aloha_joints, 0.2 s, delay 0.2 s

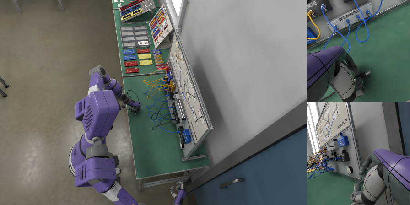R joints 59 46 -80 37 1 76 102, 475 -264 120, -10 86 -50, 80 37 47, 12, tips 18 28 106, 18 66 108, 6 43 74, -10 40 66. L joints 51 87 -100 104 -42 -12 140, 298 394 12, 2 -21 -98, -100 -4 -2, 1, tips 18 -35 106, 19 -56 108, 6 -46 62, -11 -43 56. Torso joints 525. Base. Camera 167 -446 1576, 17 50 -85, 98 -19 8
[0.896, 1.516, -1.739, 1.818, -0.732, -0.209, 2.438, 0.01, 0.018, -0.035, 0.106, 0.019, -0.056, 0.108, 0.006, -0.046, 0.062, -0.011, -0.043, 0.056, 1.023, 0.806, -1.389, 0.642, 0.017, 1.335, 1.788, 0.12, 0.018, 0.028, 0.106, 0.018, 0.066, 0.108, 0.006, 0.043, 0.074, -0.010, 0.040, 0.066, 0.525, 0.000, 0.000, 0.000]

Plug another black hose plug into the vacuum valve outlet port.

[0.929, 1.469, -1.785, 1.988, -0.414, -0.367, 2.069, 0.00, 0.019, -0.044, 0.101, 0.021, -0.048, 0.103, 0.006, -0.045, 0.063, -0.010, -0.043, 0.056, 1.023, 0.806, -1.390, 0.641, 0.017, 1.335, 1.788, 0.12, 0.018, 0.028, 0.106, 0.018, 0.066, 0.108, 0.006, 0.043, 0.073, -0.010, 0.040, 0.066, 0.526, 0.000, 0.000, 0.000]
